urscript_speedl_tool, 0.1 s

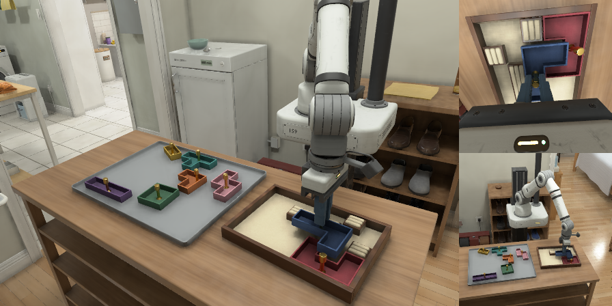R 165 443 561, 0 100 0, -64 0 -77, 12. Base. Camera 1378, -3 45 89, 100 6 0

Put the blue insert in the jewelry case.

speedl(in_tool([0.000, 0.000, 0.009, 0.00, 0.00, 0.04]), a=5)
rq_move(240)
set_base([0.000, 0.000, 0.00])
